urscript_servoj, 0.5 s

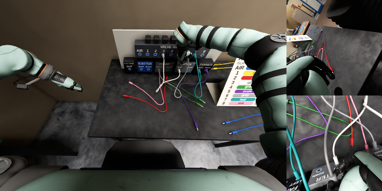R joints 94 44 -91 66 -132 96 86, 628 -281 172, 37 -81 -46, -5 47 -88, 3, tips 14 28 90, 15 49 91, 6 38 53. L joints 41 95 -42 112 146 -74 -64, 393 334 162, 21 5 -98, 17 98 8, 11, tips 14 -23 90, 14 -56 91, 5 -36 62. Torso joints 284. Base. Head 0 52. Camera 111 1 549, 55 0 -84, 0 -100 0
servoj([1.6417, 0.7745, -1.5904, 1.1545, -2.3125, 1.6711, 1.5052]) # right
rq_move(245) # right
set_thumb([0.014, 0.028, 0.090]) # right
set_index([0.015, 0.049, 0.091]) # right
set_middle([0.006, 0.038, 0.053]) # right
servoj([0.7185, 1.6641, -0.7249, 1.9480, 2.5397, -1.2919, -1.1210]) # left
rq_move(221) # left
set_thumb([0.014, -0.023, 0.090]) # left
set_index([0.014, -0.056, 0.091]) # left
set_middle([0.005, -0.036, 0.062]) # left
set_torso([0.284])
set_base([0.000, 0.000, 0.0000])
set_head([0.0010, 0.9078])

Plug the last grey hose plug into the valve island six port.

servoj([1.6406, 0.7569, -1.5893, 1.1154, -2.3066, 1.6653, 1.4856]) # right
rq_move(254) # right
set_thumb([0.015, 0.035, 0.087]) # right
set_index([0.016, 0.042, 0.088]) # right
rq_move(222) # left
set_index([0.015, -0.057, 0.091]) # left
